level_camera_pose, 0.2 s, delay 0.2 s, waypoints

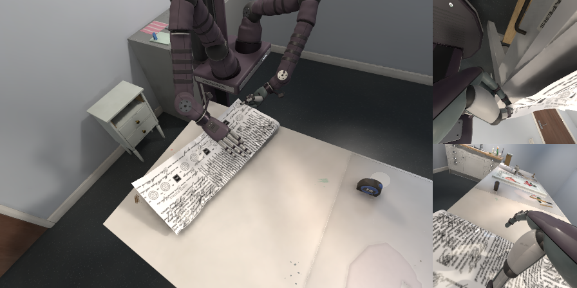R -46 732 544, 24 95 19, 72 -5 -69, 114, tips 18 -43 127, 22 115 139, 4 171 116, -18 161 111, -41 136 96. L 31 818 816, -92 -12 -38, 18 -98 -12, 0, tips 12 -34 140, 16 -42 141, 7 -38 65, -9 -36 58, -23 -35 52. Camera 1754, -11 81 57, 99 13 0
R488683386524595519572495431114t500500500i500500500m500500500r500500500l500500500 L508704454408488462518402488000t500500500i500500500m500500500r500500500l500500500

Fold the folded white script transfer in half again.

R496694392525595519572496431114m500499501r500499501 L508704454409488461518402487000t504488496i501509495l500500501
